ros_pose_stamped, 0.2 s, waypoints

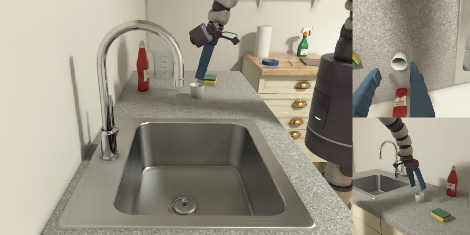R 550 -182 277, 25 -4 -97, 17 98 0, 92. Camera 643 985 588, 0 -92 -39, -100 -1 0
pose: {position: {x: 0.5502, y: -0.1823, z: 0.2770}, orientation: {x: 0.086, y: 0.988, z: -0.011, w: 0.128}}
gripper: {position: 0.0916}

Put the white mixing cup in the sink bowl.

pose: {position: {x: 0.5562, y: -0.1841, z: 0.2573}, orientation: {x: 0.086, y: 0.988, z: -0.011, w: 0.128}}
gripper: {position: 0.0856}
